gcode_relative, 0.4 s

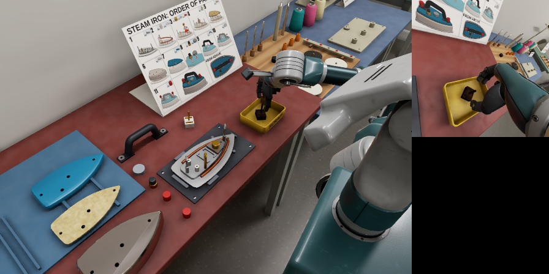R 382 -431 71, 0 0 -100, 61 -79 0, 51, tips 16 14 124, 24 79 126, 6 79 125, -9 40 66, -21 39 60. Base. Camera 113 308 707, 38 -57 -72, -83 -56 0

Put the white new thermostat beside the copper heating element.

G91 G1 X28.5 Y26.6 Z32.9 A0.0 B-0.1 C0.7 S50.7
